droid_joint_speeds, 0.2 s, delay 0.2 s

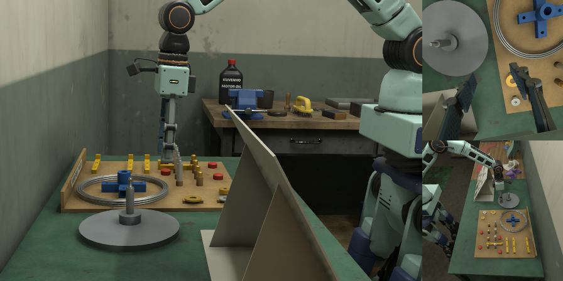R joints -6 44 3 84 -4 49 5, 612 79 1000, 6 0 -100, 9 -100 1, 65. Torso joints 455. Base. Camera 640 1147 1249, -12 -97 -21, -99 11 4

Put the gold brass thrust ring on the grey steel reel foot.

[0.13, -0.07, 0.00, 0.36, 0.04, -0.22, -0.07, 0.53, 0.000, 0.000, 0.000, 0.00]
